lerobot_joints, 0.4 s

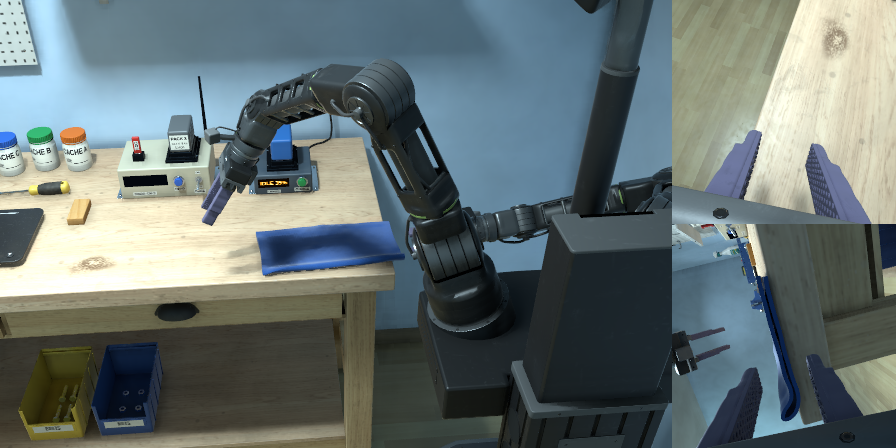R joints 41 87 48 114 20 20 -45, 379 192 9, -7 99 -11, 0 -11 -99, 44. L joints 1 0 -41 107 -54 50 82, 323 648 158, -5 52 -85, 100 9 0, 44. Torso joints 549. Camera -946 477 994, 82 -6 -57, -8 -100 -1
{"right_j1.pos": 41.4, "right_j2.pos": 87.5, "right_j3.pos": 47.6, "right_j4.pos": 113.8, "right_j5.pos": 20.3, "right_j6.pos": 19.6, "right_j7.pos": -45.0, "right_grip.pos": 40, "left_j1.pos": 0.6, "left_j2.pos": -0.1, "left_j3.pos": -40.8, "left_j4.pos": 107.3, "left_j5.pos": -54.3, "left_j6.pos": 49.9, "left_j7.pos": 82.5, "left_grip.pos": 40, "t1.pos": 549.1}

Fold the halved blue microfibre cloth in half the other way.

{"right_j1.pos": 38.6, "right_j2.pos": 91.3, "right_j3.pos": 48.4, "right_j4.pos": 112.7, "right_j5.pos": 20.3, "right_j6.pos": 15.8, "right_j7.pos": -45.7, "right_grip.pos": 40, "left_j1.pos": 0.6, "left_j2.pos": -0.1, "left_j3.pos": -40.8, "left_j4.pos": 107.3, "left_j5.pos": -54.3, "left_j6.pos": 49.9, "left_j7.pos": 82.5, "left_grip.pos": 40, "t1.pos": 549.1}
